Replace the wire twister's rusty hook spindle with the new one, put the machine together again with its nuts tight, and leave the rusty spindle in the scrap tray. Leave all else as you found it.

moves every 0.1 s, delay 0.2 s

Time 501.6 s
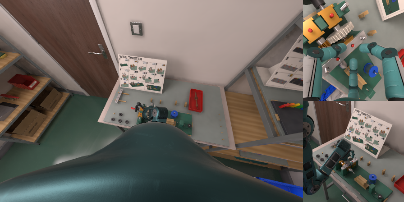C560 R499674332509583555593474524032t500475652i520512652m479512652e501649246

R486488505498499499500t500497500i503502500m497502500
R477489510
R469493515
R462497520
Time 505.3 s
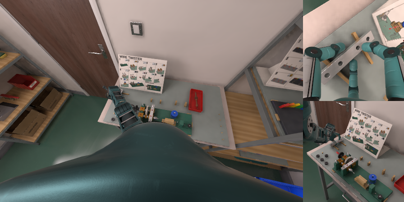C560 R423698382510584554593473525039t500472652i524514652m476514653e467620304

hold
Rt500504500i497498500m504497500
Rt500504500i496498500m505497500
Rt500504500
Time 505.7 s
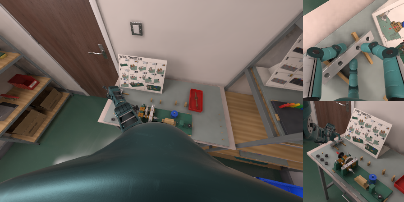C560 R423698382510584554593473525033t500475652i522513652m479512653e467621304

Rt500504500i497498500
Rt500503499i497498499m505497498
Rt500508496i490494495m512493493
Rt500514493i485491491m519489489
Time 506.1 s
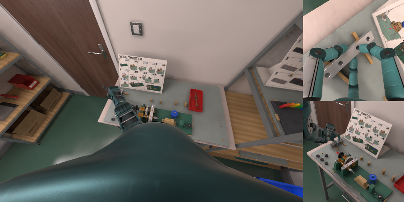C560 R423698382510584554593473525027t500478653i518511652m481511653e467621304

Rt500514493i486492492
Rt500515493m518489490
Ri497498499
hold
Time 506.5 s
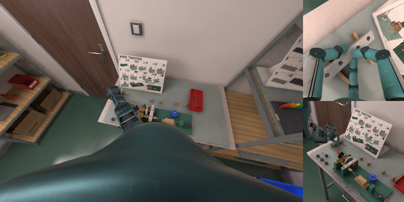C560 R423698382510584553593473525013t500479652i504502644m483510652e467621304

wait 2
R500498500
R500496500
R500495500
R500493500
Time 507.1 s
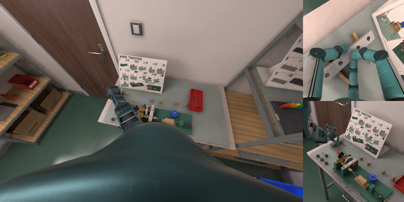C560 R423698382510584554593473525012t500479652i502501644m483510652e467621303

R501492499
R501492499
R500493499
R499494500
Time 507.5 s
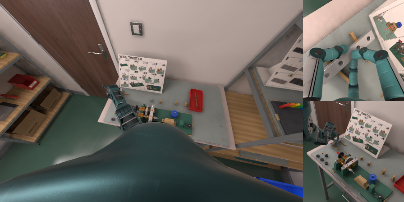C560 R423695381510584553593473525012t500479652i502501644m483510652e468623302

hold
hold
R500499500
hold
hold
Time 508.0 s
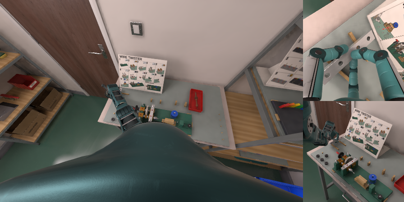C560 R423693381510584554593473525012t500479652i502501644m483510652e468624301

R501494499
R502487498
R504481496
R507476494
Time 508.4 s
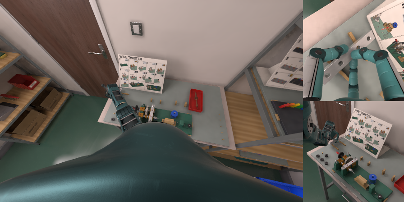C560 R423692381510584554593473525012t500479652i502501644m483510652e468624301

R512474489
R517474485
R520477482
R522480481499500500500
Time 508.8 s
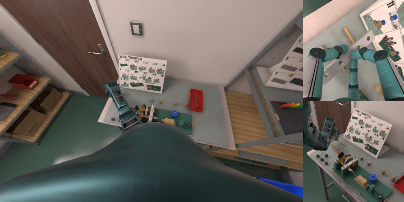C560 R426682378510584554593473525012t500479652i502501644m483510652e472629296

R522484479
R523488478
R524491478
R525492479
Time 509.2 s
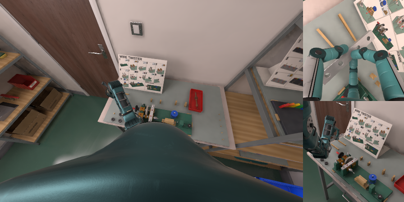C560 R435673370509584553593474526012t500479652i502501644m483510652e478636289

R526494479
R527495479
R528496479500499500500
R528496480
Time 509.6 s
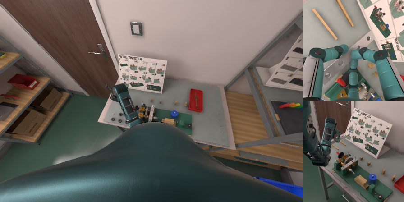C560 R446670361509584553593474525012t500479652i502501644m483510652e485642281

R527497479
R527498479
R527499478
R527500478
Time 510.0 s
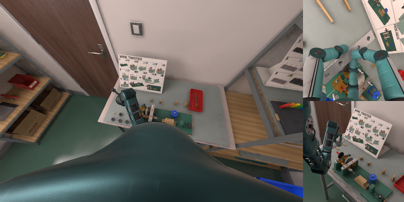C560 R458668352508584553593474526012t500479652i502501644m483510652e492646272

R526501478
R526502478
R524503480
R521505484
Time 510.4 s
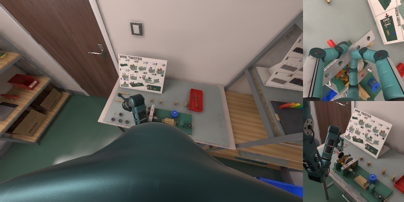C560 R470668343508584553593474526012t500479652i502501644m483510652e498648262

R514510490
R507513495
R503509498
Rt500515493m517489491
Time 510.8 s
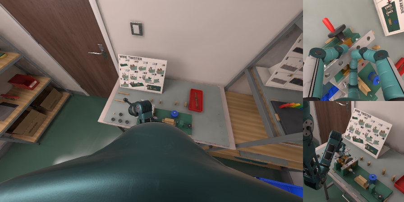C560 R479671336508584553593474526012t500479652i502501644m483510652e501649253

hold
hold
R500501500499501500500
R501502500
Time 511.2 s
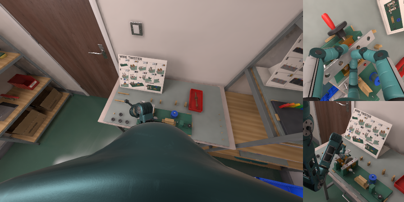C560 R480673335509584553593474526012t500479652i502501644m483510652e501649251

R501502500
R500503500
R500504500
R501504500
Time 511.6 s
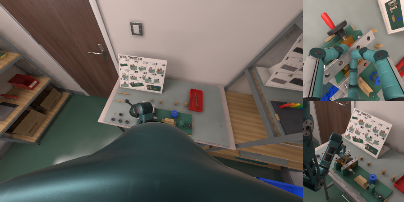C560 R480674335509585552593474526012t500479652i502501644m483510652e501649252

R501505500
R500505499
hold
hold
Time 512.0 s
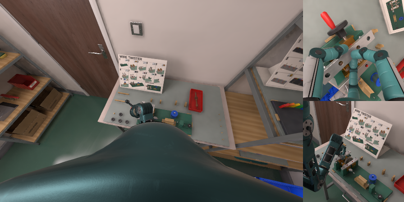C560 R480676336509585552593474526012t500479652i502501644m483510652e501649251

Rt500514494m517489491
Ri501500501m516489491
R500500500m516489491
R500502500m516489491
R500504500t500513494i501501501m515490492
R500505500i502501501m514490492
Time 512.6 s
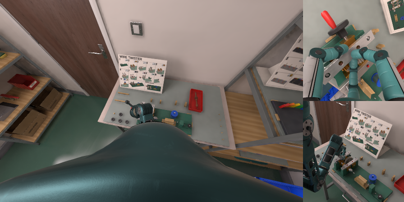C560 R480676335509585552593474526012t500479652i503502644m483510652e501649250

R500505500t500512495i502501501m513491493
R500505500i502501501m513491493
R500506500m513491493
R500506500m513491493
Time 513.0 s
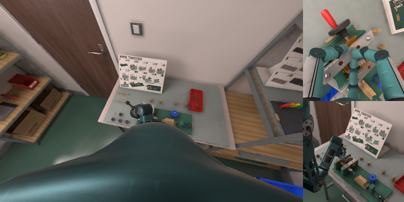C560 R480679335509585552593474526014t500479652i505503645m483510652e502649249

R500504500m513491493
R500502500m513491493
Rm513491493
Rm513491493
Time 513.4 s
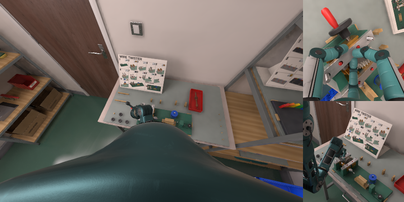C560 R480681336509585552593474526014t500479652i505503646m483510652e502649249

Rm513491493
Rt500509496m510493495
Rt500503499m503498499
Rt500499500m499500500
Rt500499500i501501500m499501500
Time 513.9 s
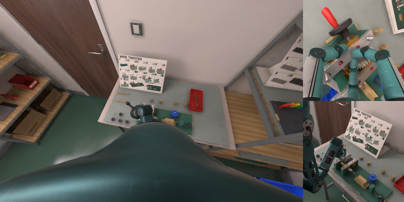C560 R480681336509585552593474526014t500479652i505503646m483510652e502649249

Rt500498500i502501501m499501500
Rt500498500i503502501m498501500
Ri502501500
Rm498501500
hold
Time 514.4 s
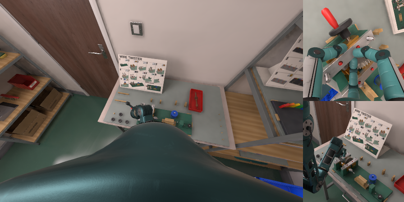C560 R480681336509585552593474526019t500476652i507504646m482511652e502649249

Rm498501500
R500499500t500499499m498501500
R500495500
R500491500m498501501
R500485500t500501500i505503502
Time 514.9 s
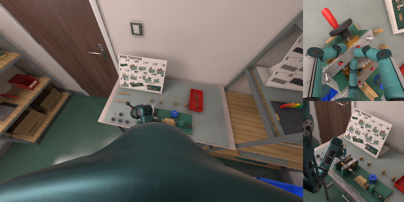C560 R480681335509585552593474526021t500475652i508505646m480511652e502649249

R500482500t500501501i509505504
R500487501i510506505
Ri508505504
hold
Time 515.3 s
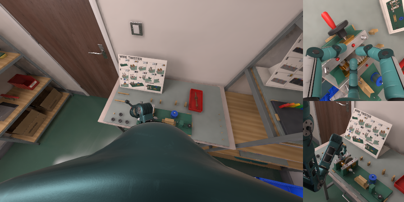C560 R480674335509585553593474526026t500475652i514508649m479512653e501649251

Ri503502501
R499499500i502501501
R493494500500499500500
R486490499499499500500t500497500i504502501m497502500
R478490500497500501500t500496500i504502500
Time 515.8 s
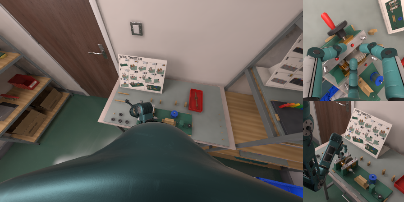C560 R480674336509585552593474526031t500476652i520512652m479512653e501649252

R471493501494501502500
R464498504491502502500
R460503505488502503500
R459506504486502504500
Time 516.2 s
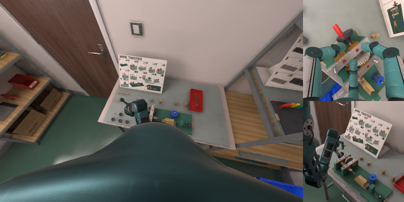C560 R471670335508587549593476527038t500472652i524514652m476514653e499649258

R459509502485502504500
R461514500484502505500
R463519500484503505500
R467525500485503504500
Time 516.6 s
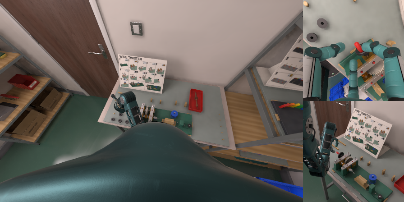C560 R453673336506595530595485527039t500472652i524514652m476514653e491646271

R472529501487503504500
R479531502490502504500
R486531502494502503500
R492527501497501501500
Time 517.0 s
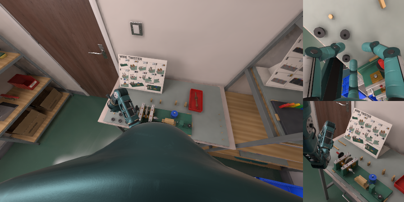C560 R438683335502600507597496525040t500472652i524514652m476514653e485642279

R496519500498501501500
R498510500
R500504500
hold
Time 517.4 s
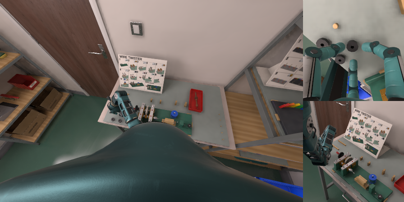C560 R434695335501600500597499523040t500472652i524514652m476514653e483641282

hold
R500505499
R500510499
R500512499
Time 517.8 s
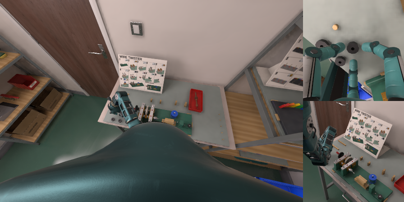C560 R434696335500600500597500523040t500472652i524514652m476514653e483641282

R500511500
R500508500
R500504500
hold
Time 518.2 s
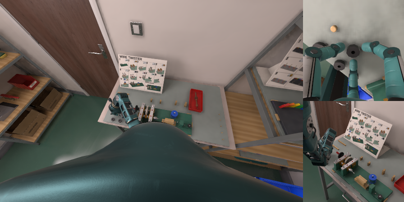C560 R434700335500600500597500523040t500472652i524514652m476514653e483641282

hold
R500500500t500503500i498499500m503498500
Rt500505500i496498500m505497500
hold
R500500500t500505500i496498500m505497500
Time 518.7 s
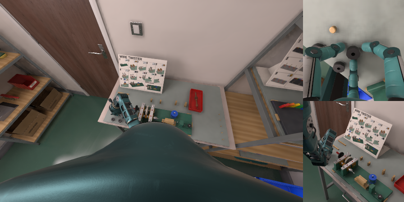C560 R434701335500600500597500523039t500472652i524514652m476514653e483641282

Rt500505500i496498500m504498500
Ri496498500
Rt500505498i494497498m507496497
Rt500514493i483490490m519489489
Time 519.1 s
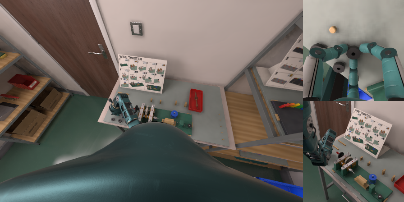C560 R434702335500600500597500523027t500478653i520511652m482511653e483641282

Rt500520489i476486484m526485482
Rt500517491i479488487m522487486
Rt500516492i480489489m521488487
Rt500517491i479488487m522487486
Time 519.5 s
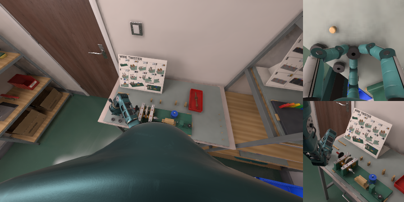C560 R434702335500600500597500523022t500480652i517510651m484509652e483641282

R500498500t500518491i478487487m523487486
R500496500
R500493500m523486485
R500492499
R500494500
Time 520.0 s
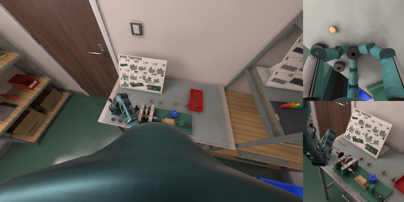C560 R433701335500600500597500523022t500480652i517510651m484509652e483641282

hold
hold
hold
R500498500
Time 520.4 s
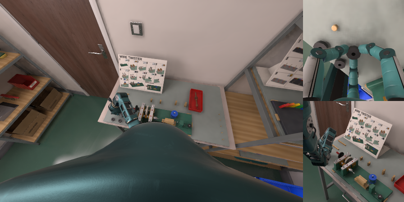C560 R434698335500600500597500523022t500480652i517510651m484509652e483641282

R500492500e500493500
R500485500e500484500
R500478500e500479500
R500473499i479487487m522487486e500479500
R500476499e500480500
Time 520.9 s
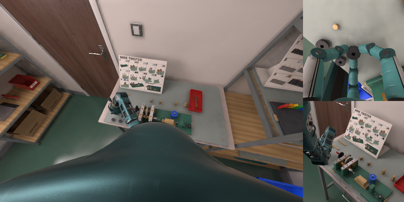C560 R434698335500600500597500523022t500480652i517510651m484509652e483641282

R500479500e500480500
R500481500e500480500
R500480500e500480500
R500481500e500480500
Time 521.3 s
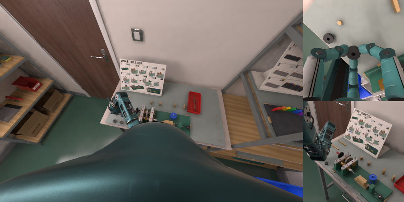C560 R433697335500600500597500523022t500480652i517510651m484509652e483641282

R500482500e500480500
R500486500e500480500
Re500488500
hold
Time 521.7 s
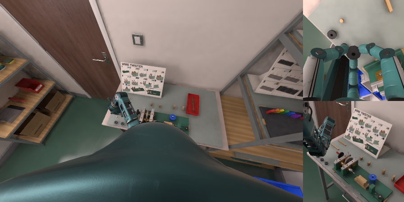C560 R433697335500600500597500523022t500480652i517510651m484509652e483641282

hold
hold
hold
R508498501500498500500
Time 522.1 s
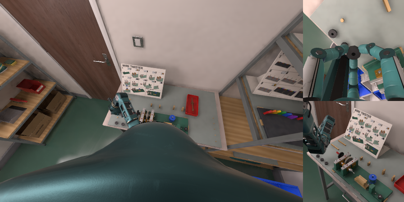C560 R433698335500600500597500523022t500480652i517510651m484509652e483641281

R517496503500497500500
R525495506500497500500
R531495509500496500500
R536495511500495500500
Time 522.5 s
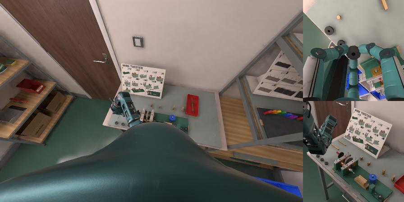C560 R438697336500600500597500526022t500480652i517510651m484509652e485642282

R539496512500494500500
R541497511500494499500
R541498511500495499500t500520489i477486486m524485485
R541498510500495500500t500523488i474484483m527483482
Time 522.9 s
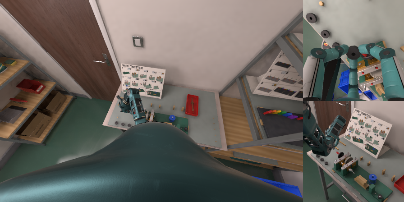C560 R454696341499600500594501533022t500480652i517510651m484509652e490642283

R540499510500495500500t500522488i475485484m525484483
R537499510500495499500t500518490i479487487m522486486
R533499509500494499500i479487487m521486486
R526502506499493499500i479487487m521486486
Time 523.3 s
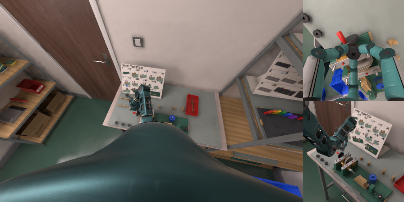C560 R471695345499600500592501540022t500480652i517510651m484509652e496641286

R518505505499493499500t500519490i478486486m523485485
R509504502t500520489i477485485m524485484
R503501501t500521489i476485484m524485484
Ri476485484m524485484
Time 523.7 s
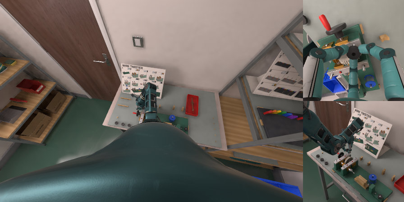C560 R481696348500600500587500549022t500480651i517510651m484509652e500639291

Ri476485485m524485484
Ri476485485m524485484
R500502500i476485485m524485484
R500504500t500520489i476485485m524485484
R500505500i477485485m524485484
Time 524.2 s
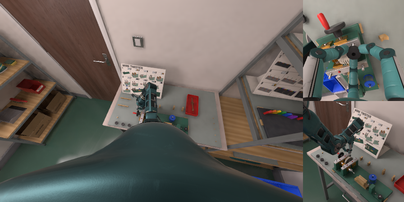C560 R482696348500600500587500549022t500481651i517510651m484509652e500639291

R500505500i477485485m524485484
R499506500i476485484m524485484
R499506500i476485484m524485484
R500506501t500521489i476485484m524484484
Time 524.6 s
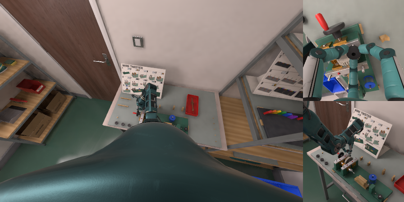C560 R482698348500600499587500549022t500481651i517510651m484509652e500639291

R500505501t500522488i474484483m526483482
R500503501501500500500t500521489i476485484m525484483
Ri476485484m524484484
Rt500522488i474484483m526483482
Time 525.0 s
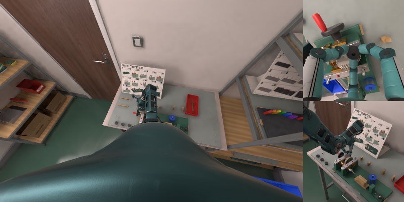C560 R482701348500600499587500549022t500481651i517510651m484509652e500639292

Rt500525486i471482479m529482478
R500500501500501500500t500529482i467480474m534479473
R499500501500508500500i467480474m533479473
R499501500500516500500i467480474m533479473
